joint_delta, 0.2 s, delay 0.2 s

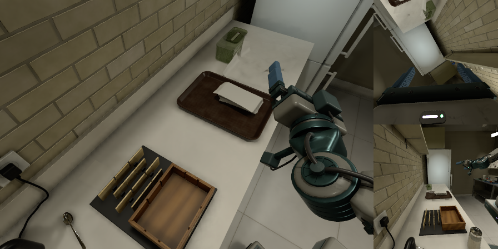R joints 1 -15 10 141 -104 62 -26, 439 -131 457, 62 -78 -7, 73 54 42, 110. Torso joints 580. Camera 340 254 734, 46 -41 -78, -65 -76 1

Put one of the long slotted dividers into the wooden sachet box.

R495507505490525497489500
